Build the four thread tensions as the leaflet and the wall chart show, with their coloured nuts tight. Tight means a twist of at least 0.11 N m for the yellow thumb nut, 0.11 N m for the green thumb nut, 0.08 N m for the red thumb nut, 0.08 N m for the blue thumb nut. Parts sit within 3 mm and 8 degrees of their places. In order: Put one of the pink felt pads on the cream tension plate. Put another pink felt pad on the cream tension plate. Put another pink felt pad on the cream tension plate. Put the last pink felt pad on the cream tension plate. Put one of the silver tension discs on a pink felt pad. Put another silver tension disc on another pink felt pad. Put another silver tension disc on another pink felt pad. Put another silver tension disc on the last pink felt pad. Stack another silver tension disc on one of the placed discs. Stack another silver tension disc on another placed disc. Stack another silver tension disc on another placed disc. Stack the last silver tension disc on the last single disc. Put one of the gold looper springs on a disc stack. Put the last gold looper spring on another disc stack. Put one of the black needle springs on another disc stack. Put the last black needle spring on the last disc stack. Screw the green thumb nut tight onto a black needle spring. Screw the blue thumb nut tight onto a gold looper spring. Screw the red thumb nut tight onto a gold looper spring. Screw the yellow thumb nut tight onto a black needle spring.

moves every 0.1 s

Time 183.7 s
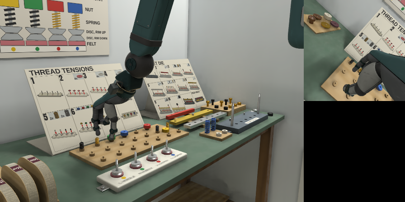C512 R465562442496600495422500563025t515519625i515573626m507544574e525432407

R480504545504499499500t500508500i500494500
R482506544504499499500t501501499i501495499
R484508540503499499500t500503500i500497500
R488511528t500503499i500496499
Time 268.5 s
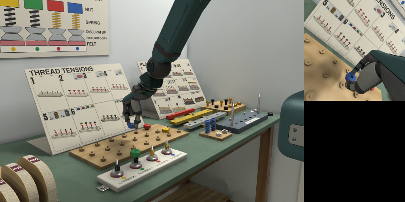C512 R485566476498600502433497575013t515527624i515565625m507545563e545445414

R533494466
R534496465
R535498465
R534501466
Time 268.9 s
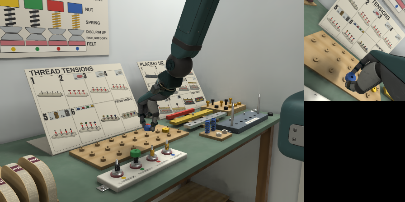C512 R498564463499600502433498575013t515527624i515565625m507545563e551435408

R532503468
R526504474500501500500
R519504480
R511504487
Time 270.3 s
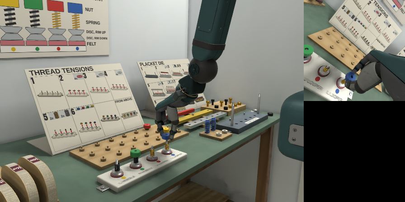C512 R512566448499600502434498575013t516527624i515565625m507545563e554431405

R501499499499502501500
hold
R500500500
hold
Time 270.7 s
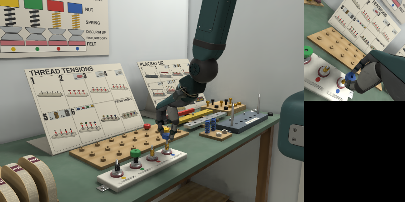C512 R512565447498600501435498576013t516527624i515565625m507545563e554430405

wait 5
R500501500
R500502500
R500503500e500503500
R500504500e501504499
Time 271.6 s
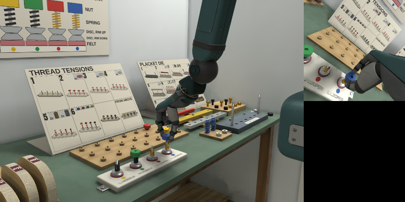C512 R512566447498600501435498576013t516527624i515565625m507545563e554431406

R500504500e501504499
R500503500e501504499
R500503500e500504500
R500504500e500504500
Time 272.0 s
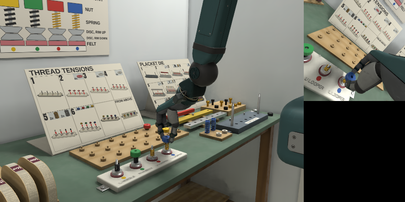C512 R512568447498600501435498576013t516527624i515565625m507545563e554433405

R500503500
R500499500
hold
hold
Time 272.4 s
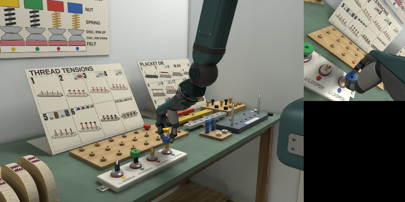C512 R512568447498600501435498576013t516527624i515564625m507545563e555433405

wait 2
R500501499500499500500t500504499i501496499
R499502499501498499500t500501500i500499500
R497502496501497499500t500498500i500502500
R495501492500497500500t500496500i500503500
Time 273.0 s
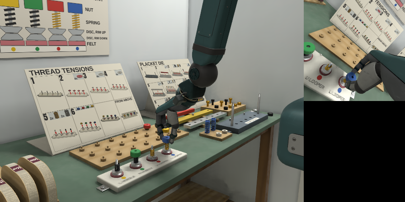C512 R512568447499600502433498575014t516526624i515566625m507545563e554433405

R498500486500497500500
R502499484m500500501
R507499497500501500500i500501500m500499504
R510500512500504500500
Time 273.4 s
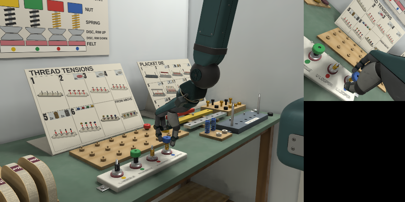C512 R511568442498600502432498573020t516523624i515571625m507545563e554433403

R516501516500506500500
R519501513499506500500i499495499
R505500517i500494499
R487500521i500494499
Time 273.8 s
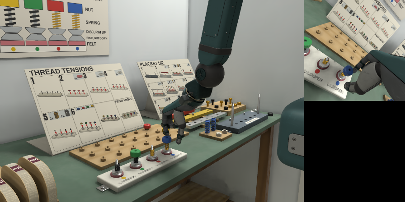C512 R516568449498600501437498578019t516523624i515569625m507544566e556433406

R483501508500498500500i500499500m500500503
R486500489500495500500i500502501m500500502
R483499484501494500500t502502500m499500502
R481500486501495501500t504504500m499500502
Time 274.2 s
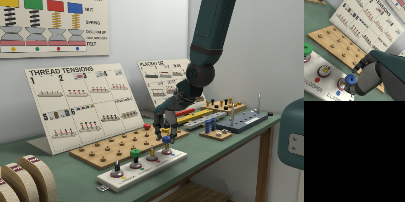C512 R509569448499600501433498574023t513519625i515569625m507544568e553434405

R495500483500497501500t504506500
R513500479m500500502
R518499492500502500500t500501500m500500502
R515500510500504500500t499499500m500500502
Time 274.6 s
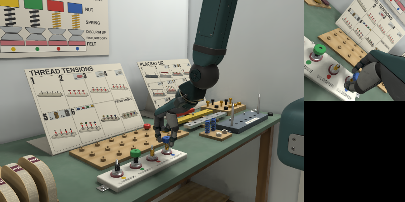C512 R511568442498600502432497573017t516525625i515570626m506544571e553433403

R516501516500506500500m500500502
R520501513499506500500m500500502
R507500516i500495499
R488500520i500495499
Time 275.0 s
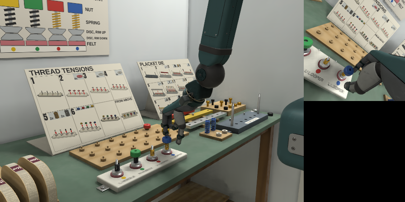C512 R517569447498600501437498578020t516523625i515573626m506544573e556433406

R482500508500498499500m500500501
R485499490500495500500i500501500
R484498485501494500500i500501500
R482500488501495500500t504504499
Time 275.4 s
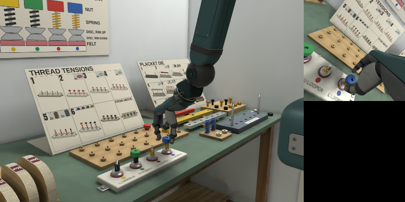C512 R509568447499600501433498574022t513520625i515570625m506543574e553434405

R496501484500497500500t503505499
R514501480
R519500493500502500500t500501500
R515500511500505500500t500499500
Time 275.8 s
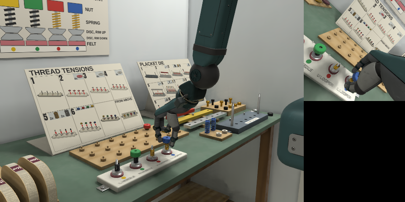C512 R511569442499600501431498572018t516524624i515571625m506543574e553433403

R516501517500506500500
R520501514500506500500i499496500
R506500517
R488500520i500495499
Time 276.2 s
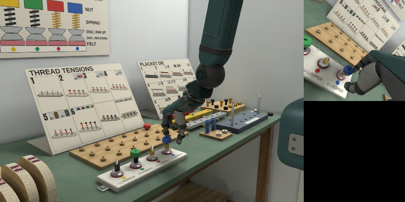C512 R516569449498600502437497578019t516523624i515571626m506543574e556433406

R483501507500498500500i500499500
R486500490500496500500
R483499484500495500500i500501500
R480499487500495500500
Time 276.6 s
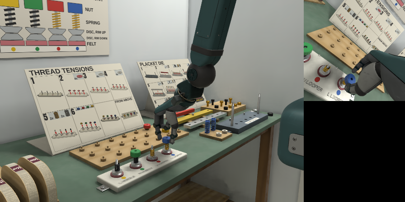C512 R510569448498600501433498574022t513520624i515570626m506544574e553434405

R495499484500496500500t503504501
R514499481500499500500t502505500
R519499493500502500500t500501500
R515500510500505500500
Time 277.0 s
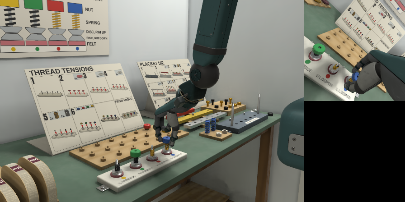C512 R511568442499600501431498573018t516524625i515570625m506544574e554433403

R517502516500506500500
R520502513500506500500i499496500
R505501518
R486500523i500495499
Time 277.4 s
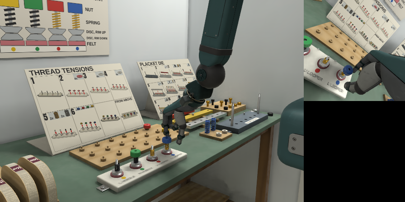C512 R516569449498600502437497578019t516524624i515571626m506543574e556434407

R483501510500498499500i500499500
R488500490500496500500
R485499483500495500500i500501500
R481499485500495500500
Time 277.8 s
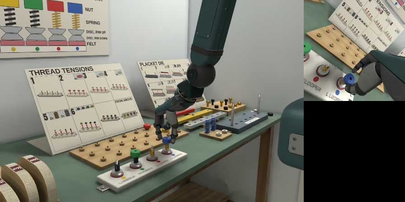C512 R510569448499600501433498575023t511519625i515570626m506543574e553435406

R494499483500496500500t505505500
R513499480t503506500
R518499492500502501500t501502500
R514501510500505501500t499500500
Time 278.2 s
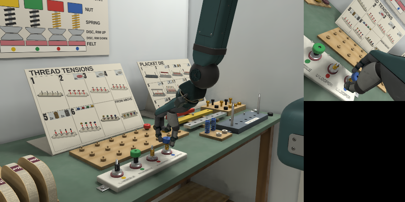C512 R511569442499600502431498572018t516524625i515570625m506544574e553433403

R516502516500506500500
R521502512500505500500
R516501506500504500500i500496500
R507500502i500496500
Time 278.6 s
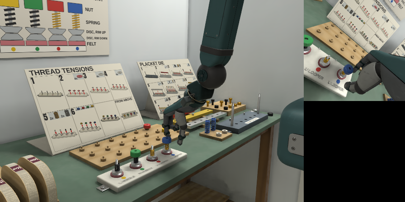C512 R518569447498600502437497578019t515524625i515571625m506544574e556433406

Ri500499500
hold
hold
hold
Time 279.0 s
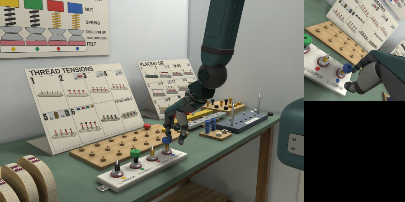C512 R519569448498600502438497578018t515524625i515570626m506544574e557433406

R490501511
R481501519500499500500
R481501507500497499500
R485499489500495500500
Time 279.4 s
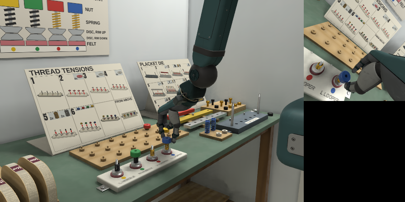C512 R513570452499600501436498577018t514523625i515570626m506544574e555435407

R483499484500495500500
R480499486500495501500t504502500
R494499483t505505499
R512499480
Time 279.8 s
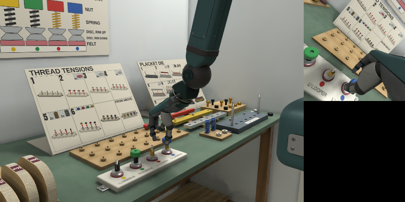C512 R508569445499600501431498573020t515522625i515570626m506544574e552434404

R517499492500502500500t501502500
R514500510500504500500t499500500
R516502516500506500500t499499500
R519502514499506500500
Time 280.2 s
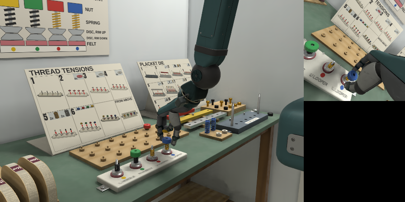C512 R514569446498600502435497576020t515524624i515573626m506544574e555433405

R505500518
R487500521i500496499
R483501507500497499500i500499500
R488500488500495500500
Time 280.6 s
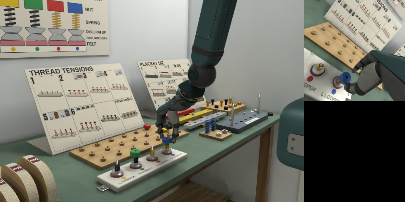C512 R512569452499600501436499577021t512520624i515570625m506544574e554435407

R485499483501495501500t503503500
R482500486501495501500t505504500
R496501484500497500500t505505500
R514501481t503505500
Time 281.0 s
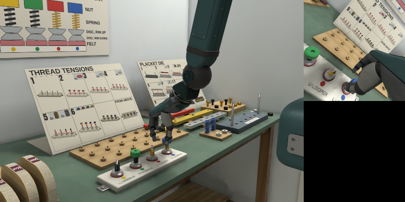C512 R508570445499600501431498572019t516523624i515570626m506544574e552434404

R518500493500502500500t500501500
R514501511500504500500
R516502516500506500500
R521501513499506500500t499499500i499497499
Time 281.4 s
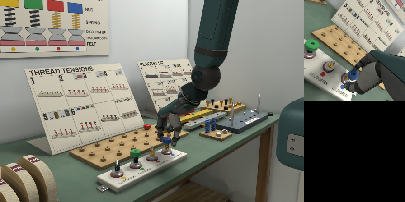C512 R513570445498600502434497575019t516524624i516573626m506544574e554434406

R507500516i499495499
R488500520
R483501508500498500500i500499500
R486500490500495500500
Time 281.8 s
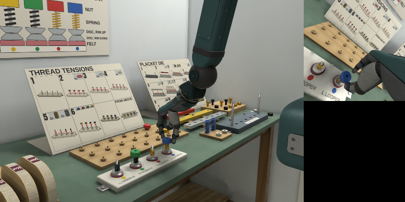C512 R513570451499600501436498577019t513522624i515570625m506543574e554435407

R483499484501494500500
R480500487500495500500
R495500484500497500500t504504500
R514499480t503505499
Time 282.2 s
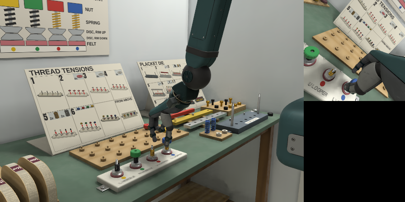C512 R508570445499600501431498572020t515522625i515570625m506543574e552435405

R518498492500502501500t501502500
R514499509500504500500t499500500
R516501515499505500500
R519500513499506500500
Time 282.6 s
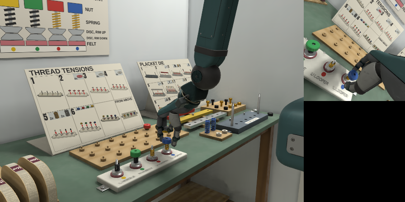C512 R514569446498600502435498576020t515524624i515575626m506544574e554433405

R506500516
R488500520i500494499
R483500509500498500500i500498500
R487500492501496500500i501500500
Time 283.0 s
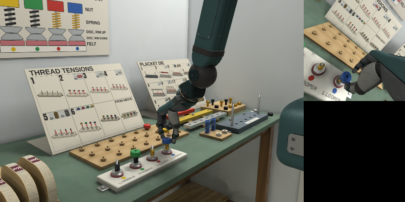C512 R513570451498600501437498577019t514522624i515569625m506543574e554435407

R484499486501494500500i500501500
R481500488500495500500t504503500
R495500484500497500500t504505500
R514500480t503506499
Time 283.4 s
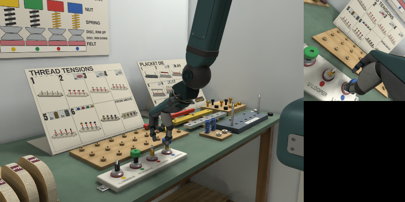C512 R508570445499600501431498572020t515522625i515570625m506544574e552435404

R518499493500502500500t501502499
R514499511500505500500t499500500
R516501516500506500500t499498500
R520501513500506500500
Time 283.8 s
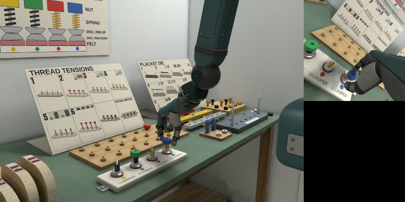C512 R514569446498600502435498576020t515524624i515574626m506544574e555433405

R506500517i500495499
R487500522i500496500
R482500509500498499500i500499500
R486499489500495500500
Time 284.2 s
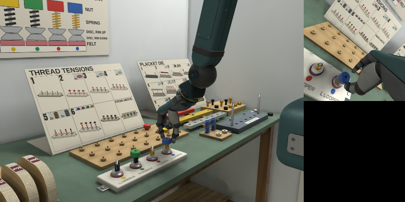C512 R512570452499600501436498577020t513522624i515570625m506544574e555435407

R484499484500495500500
R480500487500495500500t504503500
R494500484t505506500
R513499480t503507500
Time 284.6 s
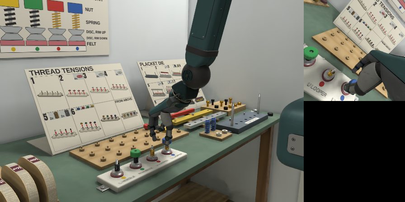C512 R508570445499600501431499572020t515522624i515570625m506544574e552435404

R518499493500502501500t501503500
R515500511500504500500t499500500
R517502516500505500500
R522501511500506500500t499499500
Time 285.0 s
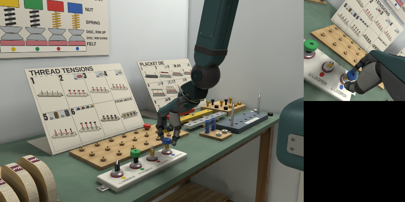C512 R514569446499600502435498576019t516524624i515573626m506544574e555433406

R517500505
hold
hold
hold
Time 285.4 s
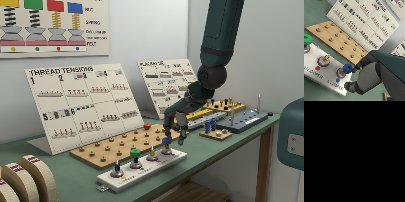C512 R518569448499600502437498578018t515524624i515570625m506544574e556433407

hold
hold
R489500512
R480500521
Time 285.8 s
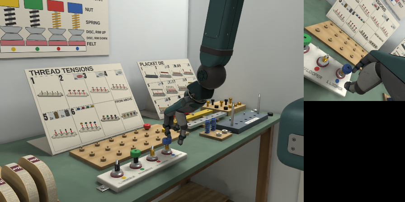C512 R517569449499600502437498578018t515524624i515570625m506544574e556434407

R481500508500498500500
R485500490500495500500
R483500484500494500500t502500500
R480500485500495500500
